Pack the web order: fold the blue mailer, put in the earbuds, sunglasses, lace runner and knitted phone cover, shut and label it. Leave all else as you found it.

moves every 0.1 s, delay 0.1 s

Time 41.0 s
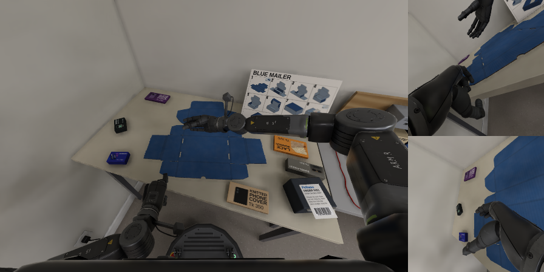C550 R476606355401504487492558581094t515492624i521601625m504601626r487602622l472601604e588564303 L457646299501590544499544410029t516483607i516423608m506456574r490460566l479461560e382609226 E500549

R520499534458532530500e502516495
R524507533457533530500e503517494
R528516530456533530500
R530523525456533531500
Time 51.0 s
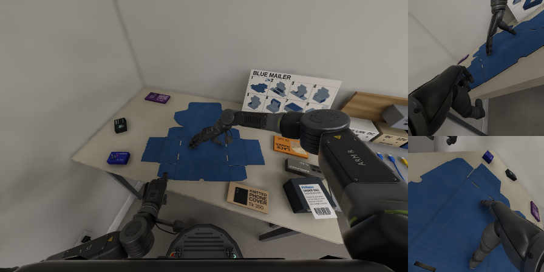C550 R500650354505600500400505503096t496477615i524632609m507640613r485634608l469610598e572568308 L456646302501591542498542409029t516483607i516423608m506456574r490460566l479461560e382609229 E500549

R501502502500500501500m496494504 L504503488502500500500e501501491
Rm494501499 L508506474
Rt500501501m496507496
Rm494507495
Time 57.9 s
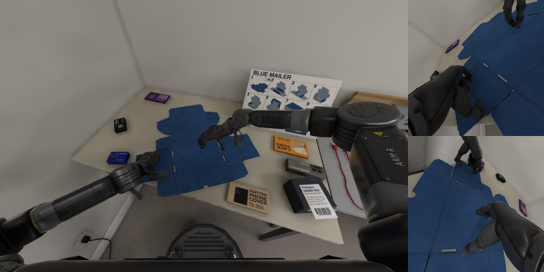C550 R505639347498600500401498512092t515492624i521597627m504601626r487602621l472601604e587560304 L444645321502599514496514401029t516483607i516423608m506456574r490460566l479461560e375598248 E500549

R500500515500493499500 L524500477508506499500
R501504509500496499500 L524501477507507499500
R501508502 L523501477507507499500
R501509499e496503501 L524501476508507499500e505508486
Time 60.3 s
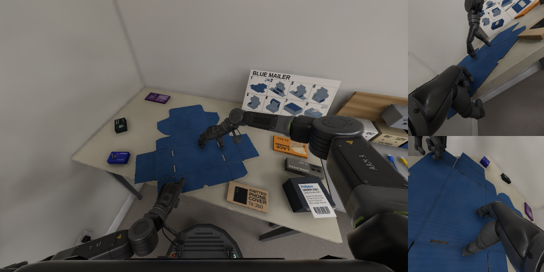C550 R505648355497600501400497502093t515491624i521600626m505600625r487602621l472601604e579571306 L470653299514590542472544415029t516483607i516423608m506456574r490460566l479461560e383611231 E500549

Rm496506501
Rm496507501 L499501502
hold
Rt501505501
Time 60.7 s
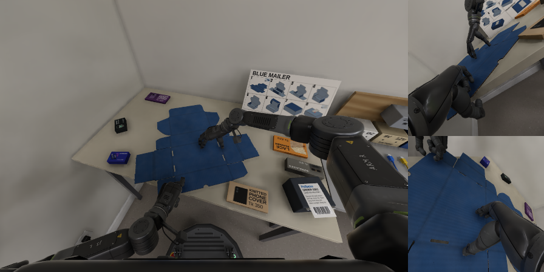C550 R505648355497600501400497502093t515492624i521600626m505600625r487602621l472601604e579571306 L470654300514590542472544415029t516483607i516423608m506456574r490460566l479461560e383611231 E500549

R501516499 L499500503
R501515499 L498499506
R501514499t501506501m495507500 L497499509
Rm495508500 L497500511
L497500511
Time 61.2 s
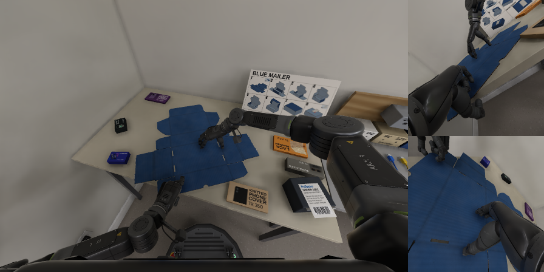C550 R505648355497600501400497502093t515492624i521600626m504601625r487602621l472601604e579570306 L470653301514590542472544415029t516483607i516423608m506456574r490460566l479461560e382610232 E500549

Rt501505502 L497499510
Ri500502499 L498497507
L499493504
Rt501504501i500504499m498503501 L500490503e498497505
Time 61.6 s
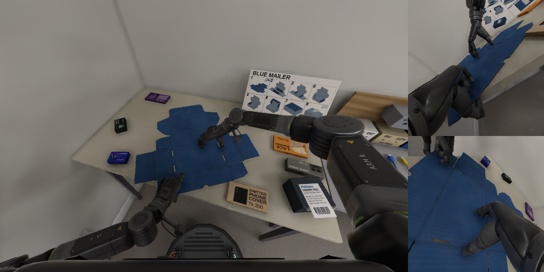C550 R505648355498600501400498502093t515493625i521600626m503602625r487602621l472601604e579570306 L469653304514590542472544415029t516483607i516423608m506456574r490460566l479461560e382610234 E500549

Rt500507502i500502500m501498501 L500489503500499500500e498497506
Rt500513503i500498501m501495501 L500489503e499498504
Rt500518503i500494502m501494501 L501489504501500500500t500499499e499499503
Rt500516502 L503488507502500499500
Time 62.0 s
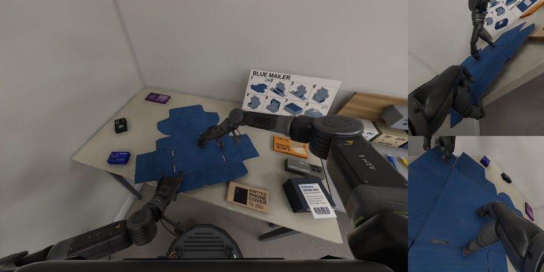C550 R505648355498600501400498503093t515493625i521601626m504602624r487602621l472601604e579570306 L469649305514590542473544415029t516484607i516423608m506456574r490460566l479461560e382609235 E500549

Rt500515502 L507485510503500499500
Rt500514502i500498500 L511483512503500499500
Rt500511502i500499500m500496501 L513482514502500499500t500498498
Rt500508501i499500500m500497501 L514482516502500499500
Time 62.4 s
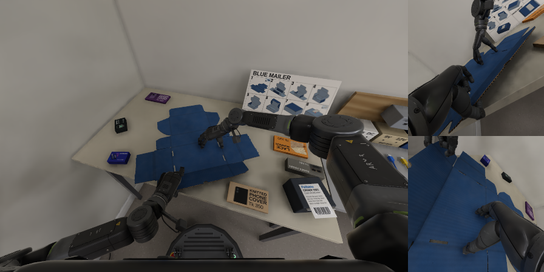C550 R505648355499600501400499503091t515494625i521598627m504602624r487602621l472601604e579570306 L471644307515588545473548416030t516484607i516423608m506456574r490460566l479461560e383610237 E500549

Rt500505501i500501500m500498501 L514482519
Rt500504501i500501500 L514483523
Rt500502501i500501500 L513483527499500501500t499498499
Ri500502499m500499501 L510487530497500501500
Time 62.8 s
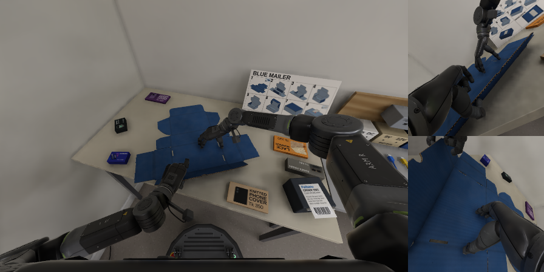C550 R505648355499600501400499503091t516494625i521599626m504602624r487602621l472601604e578570306 L476638314516587547474550417029t517483607i516423608m506456574r490460566l479461560e388614243 E500549

Rt499501500 L506492533495500502500e510497534
Rt500504501i500501500m500498502 L501498535492500502500t498499499
Rt500508501i501500500m500497501 L497505535489500503500
Rt500507502 L495511532488500504500
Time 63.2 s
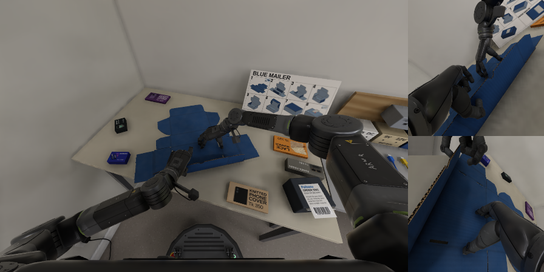C550 R505648355499600501400499503091t515493625i520598627m504601624r487602621l472601604e578570306 L479634325514590542472544414028t516483606i516423608m506456574r490460566l479461560e392614256 E500549

L495515529489500504500
Rt500505501i500501500m500498502 L495514522492500502500
Rt500503501
Rt500502500i500502499 L499503505
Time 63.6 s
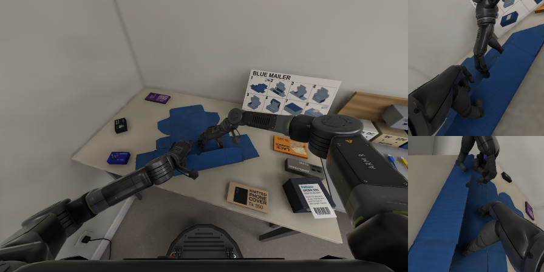C550 R505648355499600501400499503092t515494625i521599626m504602624r487602621l472601604e578570306 L477639335510595528471530409027t516482606i516423608m506456574r490460566l479461560e394611265 E500549

Rm500498501 Lt500501500
Rt500504501i500501500
Rt500508501i500499500m500496501r500494500l500495502 L500498502t499504501i499498501
Rt500520502i500492502m500493501r500493500 L501482497500500501500t498510510i499492510
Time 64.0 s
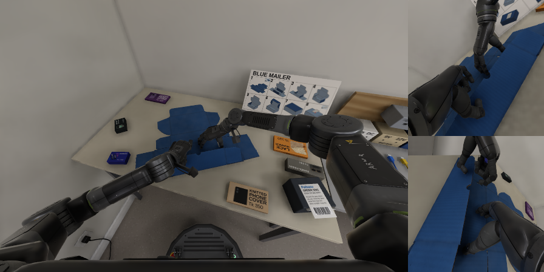C550 R505648355499600501400499503093t515493624i521601626m504601624r487602621l472601604e578570306 L477639336510596528471529409028t516483606i516423608m506456574r490460566l479461560e394610265 E500549

Rt501533501i500485503m500489502l500496502 L502463493t497516516i499487517e498491513
Rt501540500i500483503m500487502 L502451490t494518515i500487514
Ri500484502 L499454488500498500500t497517507i500486507
Rt501533498i499487501m500491500r500499500 L481479479501485499500t497511501i500489501
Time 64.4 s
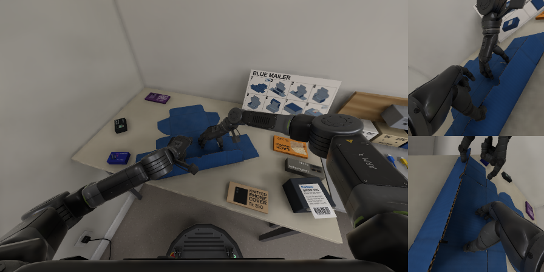C550 R505648355500600501400500503079t515502626i521594627m504597625r487595621l472597606e578569306 L477627333509596528471530409053t514500622i515409624m506456574r490460566l479461560e394608269 E500549

R502513496499499500500t502529497i499487500m500494500r500498500l500499501 L461510470502471499500t503507499i501490498
R502501491499498500500 L449527463503463498500e492520453
R501488483499496500500 L447529463503462499500e493516452
R502486474500494501500t502525491i501480496m500486498r500497500l500498501 L447529463503462500500i500496499e496513454
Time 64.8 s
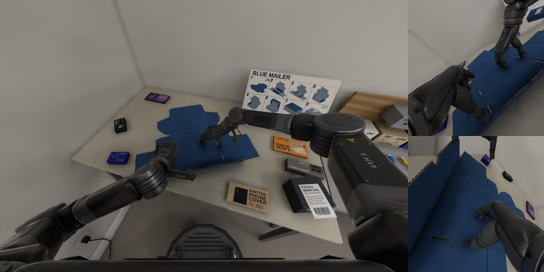C550 R506647353501600500400501502050t515522626i520586628m504588625r487594621l473594607e579568306 L464625322501594533502533406071t514513623i515398625m506456574r490460566l479461560e392612259 E500549

R505488466500492501500t501518491i501481495m500481498r500492500l500494502e521487493 L451527464504464500500e499510458
R500499500500500500500t498483502i501497498m500489500r500482500l499485502e499500500 L503498500500502500500e500500502
Rt498474506i500507501m500499501r500486500l499489501 Le502496518
Rr500491500 Lt500499500
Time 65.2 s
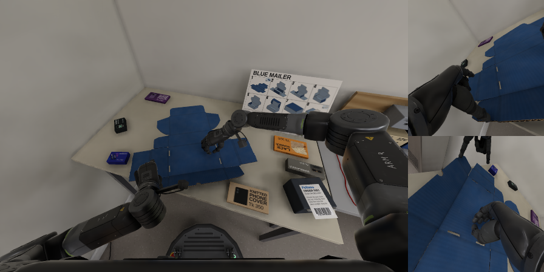C550 R507643346500600500400500496011t517543619i521566624m504572624r487584622l472586610e585564305 L450633312491594534534535413073t515513623i515395624m506456574r490460566l479461560e390615247 E500549

Rl500498499
R501499499 L500500499
Rl501498500 Lt502497501
hold
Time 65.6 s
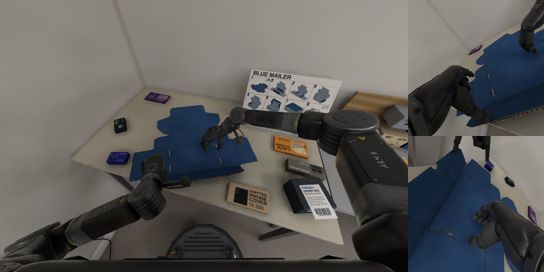C550 R506644348500600500400500498040t515519624i521574626m504574625r487576622l472578609e583565304 L454630314494594533526534409073t514513622i516394624m506456574r490460566l479461560e391614249 E500549

R502498490500498501500 L494503495501495500500
R505496477500495501500 L486508488502489501500
R508496466501493501500 L481512483503485501500
R508498462501491501500 L480513481503484501500t499498501
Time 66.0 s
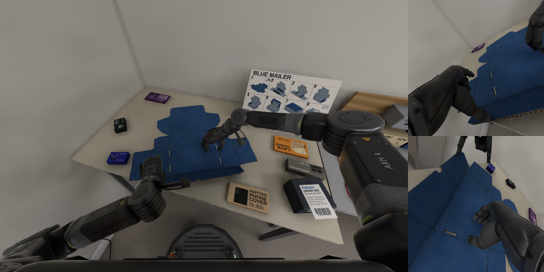C550 R507643344500600500400500495041t515519625i521574626m504575625r487575622l473578609e586565303 L451632312492594534532535412073t516513623i516394624m506456574r490460566l479461560e391615247 E500549

R505505469500493500500e512499494 L486509486502488501500e503505482
R502512482e503503498 L493504494e503504490
R501517493499499500500e499508499 Lt499500499
R501520496
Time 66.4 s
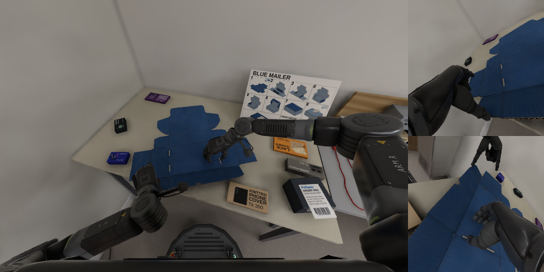C550 R509645333499600501401499486041t515519625i521574626m504575625r487575622l473577609e591565301 L445635308485593535545538419071t516511624i516394624m506456574r490460566l479461560e392617241 E500549

R501514498 Lt499500499
Ri500501500 Lt499501499
Ri501502500 Lt499499500
R502513498 Lt499498501
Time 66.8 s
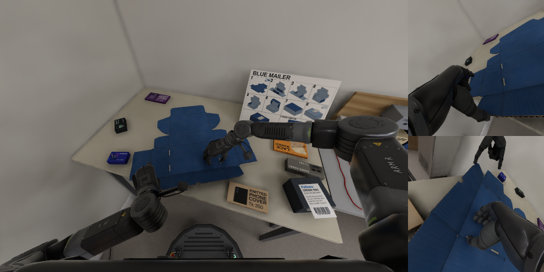C550 R509648333499600501401499486041t515518624i520574625m504575625r487575622l473577609e591566301 L445635308485593535545538419071t515511622i516394624m506456574r490460566l479461560e392617241 E500549

Lt500499501
Ri501502500 Lt500501501
Ri501503501 Lt500502500
Rm500501500
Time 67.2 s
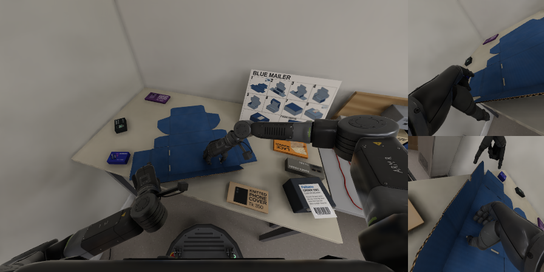C550 R509647333499600501401500487041t515518624i521574625m504575625r487575622l473577609e591566301 L445635308485593535545538419071t515511623i516394624m506456574r490460566l479461560e392617241 E500549

hold
Rt500502500 L496498511500503500500
Ri501504501 L488497524500506500500
L483495533499508501500
